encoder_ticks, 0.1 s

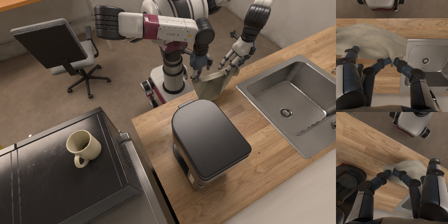R joints 138 27 65 110 -55 -76 -50, 442 -85 1108, 0 0 -100, -51 86 0, 0, tips 0 -11 145, 23 87 141, 0 7 147, -23 78 145. L joints 145 25 51 104 133 71 141, 483 116 1116, 0 -1 -100, 8 100 -1, 0, tips 0 10 145, 23 -78 145, 0 -7 147, -23 -78 145. Torso joints 211. Camera 886 -437 1723, -47 20 -86, 46 88 -5
3615,2354,2790,3302,1424,1182,1476,0,0,-11,145,23,87,141,0,7,147,-23,78,145,3700,2328,2634,3227,3563,2860,3657,0,0,10,145,23,-78,145,0,-7,147,-23,-78,145,211

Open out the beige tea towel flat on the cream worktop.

3615,2354,2790,3302,1424,1182,1476,0,0,6,137,23,89,140,0,-18,133,-23,78,145,3700,2328,2634,3227,3563,2860,3658,0,0,-6,137,23,-78,145,0,18,133,-23,-78,145,211
